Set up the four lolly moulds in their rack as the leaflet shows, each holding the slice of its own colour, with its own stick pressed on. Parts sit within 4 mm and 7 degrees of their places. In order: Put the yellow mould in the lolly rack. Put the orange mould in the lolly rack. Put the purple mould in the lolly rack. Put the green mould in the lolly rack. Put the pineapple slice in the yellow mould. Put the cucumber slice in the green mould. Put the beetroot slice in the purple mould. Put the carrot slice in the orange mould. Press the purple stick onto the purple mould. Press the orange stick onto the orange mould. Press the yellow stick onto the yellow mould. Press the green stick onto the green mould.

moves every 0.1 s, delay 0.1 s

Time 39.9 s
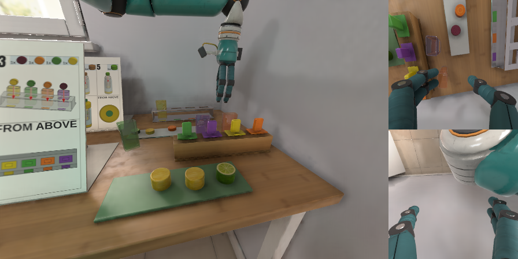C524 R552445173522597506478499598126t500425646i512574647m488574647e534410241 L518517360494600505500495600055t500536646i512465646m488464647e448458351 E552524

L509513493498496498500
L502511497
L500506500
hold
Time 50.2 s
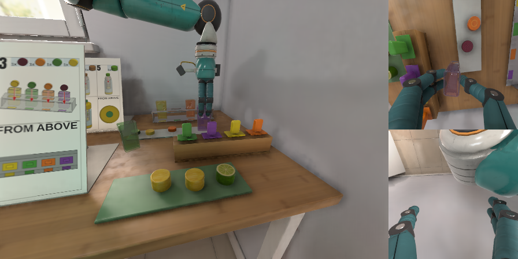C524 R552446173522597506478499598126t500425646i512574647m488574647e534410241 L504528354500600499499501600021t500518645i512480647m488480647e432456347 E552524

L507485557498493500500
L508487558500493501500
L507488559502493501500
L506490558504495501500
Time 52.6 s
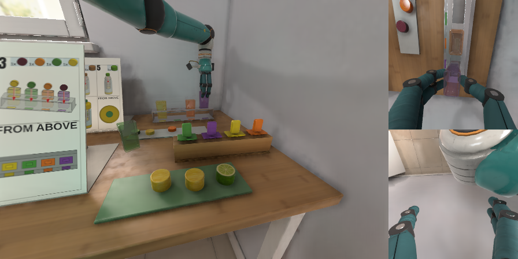C524 R552446173522597506478499598126t500425646i512574647m488574647e534410241 L507525409500600492481508598020t500518645i512481647m488481647e467466351 E552524

hold
L500510500
L500519500
L500521500
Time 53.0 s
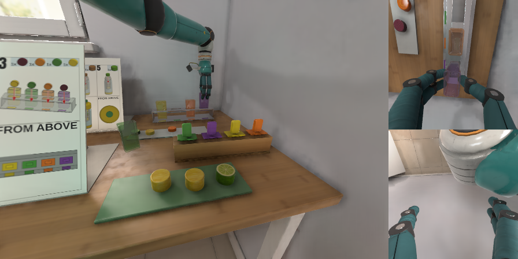C524 R552446173522597506478499598126t500425646i512574647m488574647e534410241 L507526409500600492480507598020t500518645i512481647m488481647e467467351 E552524

L501517500
L501511499
L501505499
hold
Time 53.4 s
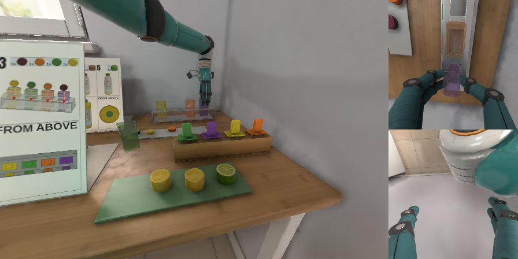C524 R552446173522597506478499598126t500425646i512574647m488574647e534410241 L508533409500600492480507598020t500518645i512481647m488481647e467471350 E552524

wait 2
L500501500t500489496i500510497m500510497
Lt500501500i500501500m500501500
Lt500501500i500499500m500499500
L499498500t500502500i500497500m500497500
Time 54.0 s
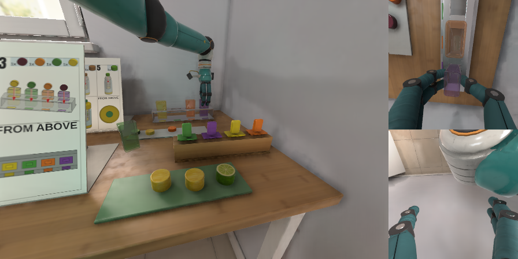C524 R552446173522597506478499598126t500425646i512574647m488574647e534410241 L508534409500600492480507598023t500520645i512480647m488480647e468471351 E552524

L499491500t500502500i500496500m500496500
L500482500t500508500i500492500m500492500
L497475496500500501500t500513500i500489500m500489500
L492473489499499502500
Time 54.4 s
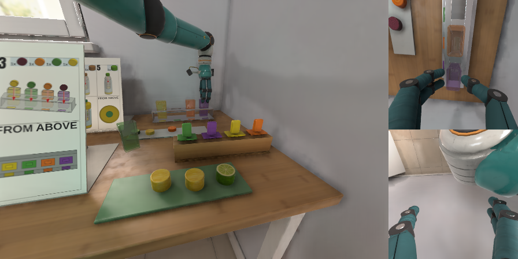C524 R552446173522597506478499598126t500425646i512574647m488574647e534410241 L507529409500600492481507598034t500525646i512474647m488474647e467469351 E552524

L481476479499496503500
L471480470498495505500
L464485463497493507500
L462489458496492509500
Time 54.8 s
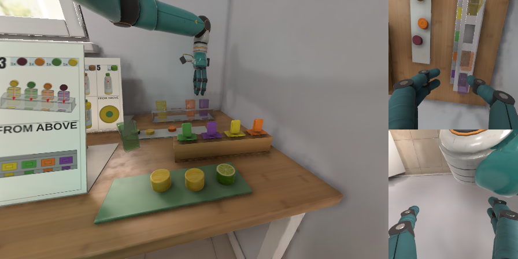C524 R552446173522597506478499598126t500425646i512574647m488574647e534410241 L498519399494599491475507597050t500534646i512467647m488467647e451463351 E552524

L462494455495491510500e458480491
L463499454495491510500
L466502453496490511500
L467503453496490511500
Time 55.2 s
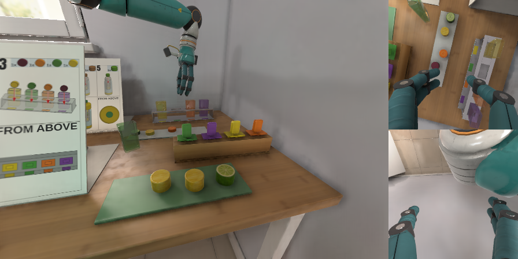C524 R552446173522597506478499598126t500425646i512574647m488574647e534410241 L482517379481597485461507592050t500534646i512467647m488467647e433455347 E552524

L466504454496490511500
L463506455496490511500
L464507454496490510500
L465506452496491509500
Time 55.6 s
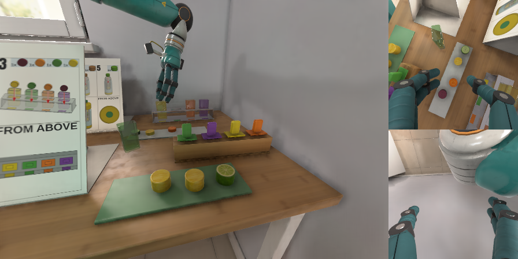C524 R552446173522597506478499598126t500425646i512574647m488574647e534410241 L467519359469592477448504585050t500534646i512467647m488467647e421448341 E552524

L466506454497492508500
L467507459497494507500
L476509469498496504500
L484510479499497502500
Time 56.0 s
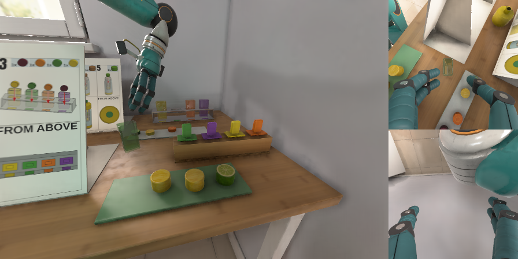C524 R552446173522597506478499598126t500425646i512574647m488574647e534410241 L453522340462588470439500579050t500534646i512467647m488467647e412440334 E552524

L492511489499498501500
L498510496
hold
L501502500
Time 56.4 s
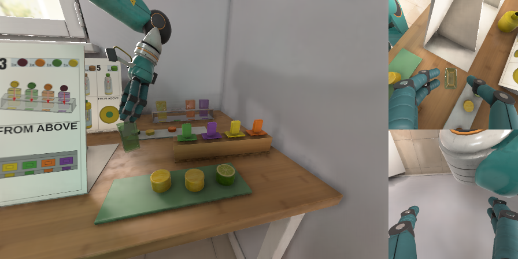C524 R552446173522597506478499598126t500425646i512574647m488574647e534410241 L450526336461587469437500578050t500534646i512467647m488467647e411438332 E552524

hold
hold
L500506498500499501500
L500513496500497501500
L501519496
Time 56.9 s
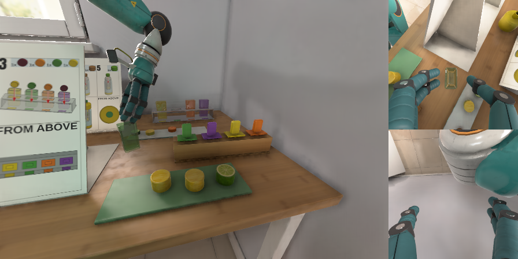C524 R552446173522597506478499598126t500425646i512574647m488574647e534410241 L450527336461587468437500577050t500534646i512467647m488467647e411439333 E552524

L502523498
L501520500500499500500
L500513500
L500506500
